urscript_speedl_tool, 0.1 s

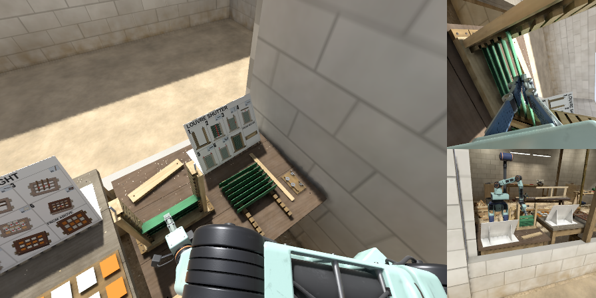R -196 762 245, -49 50 72, -27 -87 42, 4. Base. Camera 948, 1 79 61, 100 -1 0

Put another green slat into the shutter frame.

speedl(in_tool([0.003, -0.005, 0.054, 0.00, 0.00, 0.00]), a=5)
rq_move(255)
set_base([0.000, 0.000, 0.00])
